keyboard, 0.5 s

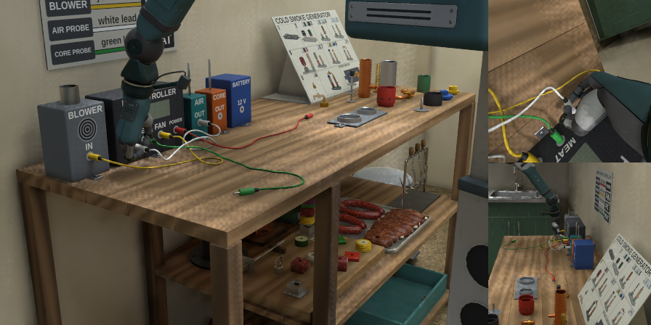R -224 356 1213, 6 78 63, -46 58 -68, 2, tips 18 34 106, 19 57 108, 6 45 62. Base. Camera 1192, -1 30 95, 100 2 0

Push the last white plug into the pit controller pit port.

> a8 r1 w6 k1 e1 l4 x1
